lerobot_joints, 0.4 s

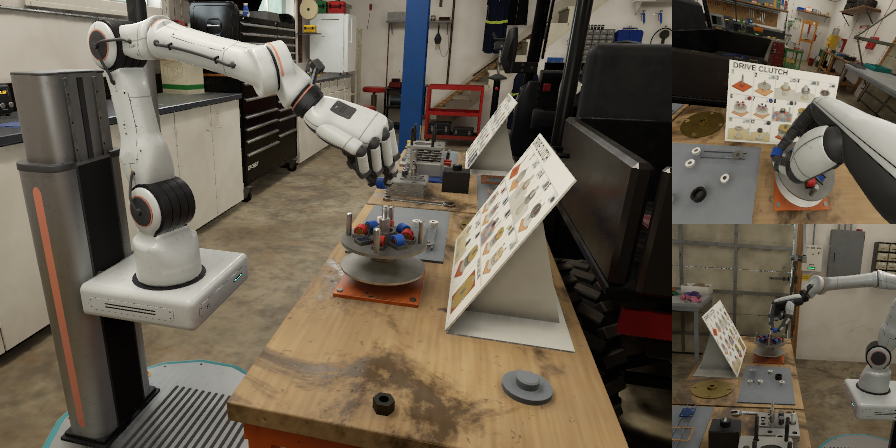R joints 16 -20 121 22 42 -21, 566 -16 184, 25 39 -89, 94 -32 12, 4, tips 22 48 176, 23 82 178, 9 64 89, -14 61 80, -31 60 72. Torso joints 317. Base. Camera 718 -954 419, -23 91 -33, 97 25 1
{"j1.pos": 16.3, "j2.pos": -20.1, "j3.pos": 120.6, "j4.pos": 22.3, "j5.pos": 42.5, "j6.pos": -20.6, "grip.pos": 3, "thumb_x.pos": 21.7, "thumb_y.pos": 48.1, "thumb_z.pos": 176.2, "index_x.pos": 22.6, "index_y.pos": 81.9, "index_z.pos": 178.0, "middle_x.pos": 9.2, "middle_y.pos": 64.4, "middle_z.pos": 89.0, "ring_x.pos": -14.2, "ring_y.pos": 60.6, "ring_z.pos": 79.7, "little_x.pos": -31.2, "little_y.pos": 59.8, "little_z.pos": 72.0, "t1.pos": 317.2, "forward.pos": 0.0, "left.pos": 0.0, "turn_left.pos": 0.0}

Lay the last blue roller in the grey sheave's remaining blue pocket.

{"j1.pos": 21.8, "j2.pos": -21.6, "j3.pos": 121.1, "j4.pos": 12.2, "j5.pos": 41.5, "j6.pos": -2.4, "grip.pos": 0, "thumb_x.pos": 22.6, "thumb_y.pos": 60.6, "thumb_z.pos": 172.8, "index_x.pos": 23.9, "index_y.pos": 69.6, "index_z.pos": 174.1, "middle_x.pos": 9.1, "middle_y.pos": 64.3, "middle_z.pos": 88.8, "ring_x.pos": -14.9, "ring_y.pos": 60.3, "ring_z.pos": 80.2, "little_x.pos": -30.6, "little_y.pos": 59.7, "little_z.pos": 71.9, "t1.pos": 317.3, "forward.pos": 0.0, "left.pos": 0.0, "turn_left.pos": 0.0}
